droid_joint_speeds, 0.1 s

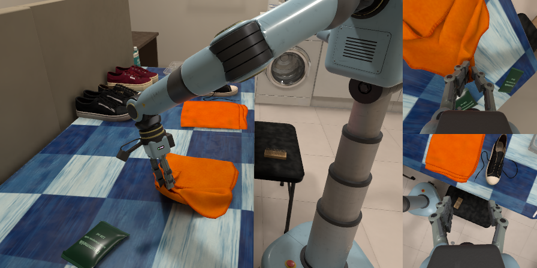R joints 47 5 74 29 -108 -61, 620 -190 1049, 18 39 -90, 94 -35 3, 75. L joints -31 76 79 85 -74 -107, 191 637 853, -29 -10 -95, -96 8 28, 3. Torso joints 533. Camera -406 967 1391, 70 -52 -49, -59 -81 1

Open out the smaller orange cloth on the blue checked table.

[0.00, 0.00, 0.00, 0.00, 0.00, 0.00, 0.28, -0.22, -0.12, -0.47, 0.28, 0.95, -0.61, 1.00, 0.000]
